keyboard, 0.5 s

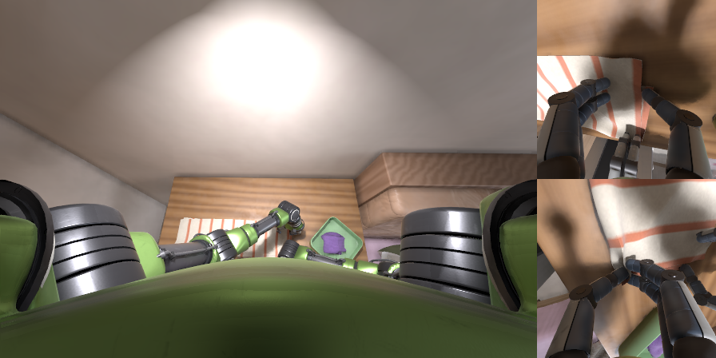R 81 1012 27, 2 96 26, 7 -26 96, 0, tips 0 -6 143, 12 7 145, -12 6 144. L 92 1017 152, -26 96 -14, 94 22 -27, 43, tips 0 30 146, 12 -30 147, -12 -30 147. Base. Head 0 66. Camera 1821, 0 91 41, 100 0 0

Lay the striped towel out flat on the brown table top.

R> d1 r1 s12 L> r1 z6 thumb 0 1 0
